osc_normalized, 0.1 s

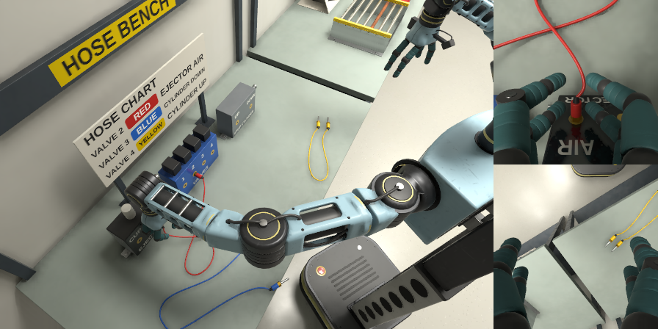R 405 -176 315, 0 0 -100, 0 100 0, 112, tips 19 -66 131, 19 66 131, -19 66 131, -19 -66 131. L 377 679 72, 0 0 -100, -49 87 0, 20, tips 19 18 131, 19 -18 131, -19 -19 131, -19 19 131. Base. Camera -45 647 913, 49 -28 -82, -48 -87 1

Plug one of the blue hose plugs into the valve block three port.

[-0.002, -0.001, 0.000, 0.000, 0.000, 0.000, -1.00, 0.000, 0.000, 0.000, 0.000, 0.000, 0.000, 0.000, 0.000, 0.000, 0.000, 0.000, 0.000, -0.055, -0.025, 0.063, 0.000, 0.000, 0.000, 0.64, 0.000, 0.000, 0.000, 0.000, 0.000, 0.000, 0.000, 0.011, 0.002, 0.000, 0.000, 0.000, 0.000, 0.000, 0.000]
